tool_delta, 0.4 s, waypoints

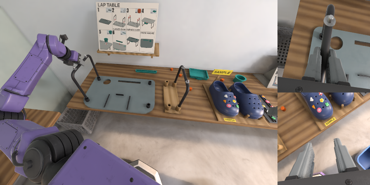R 468 293 155, 31 82 49, 85 0 -53, 40. L -367 362 556, 8 81 58, 99 0 -12, 15. Base. Head 27 49. Camera 618, 0 76 65, 100 0 0

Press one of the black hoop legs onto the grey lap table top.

R500500500 L487500517500500500485
